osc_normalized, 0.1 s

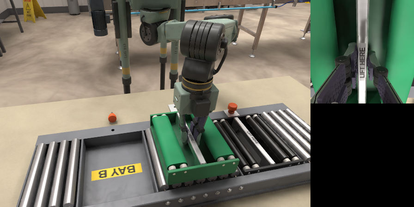R 843 -43 923, 0 0 -100, 0 -100 0, 14. Base. Camera 1212 -212 1307, -79 17 -58, 21 98 1

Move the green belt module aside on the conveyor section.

[0.000, 0.000, 0.000, 0.000, 0.000, 0.000, 0.42, 0.000, 0.000, 0.000]
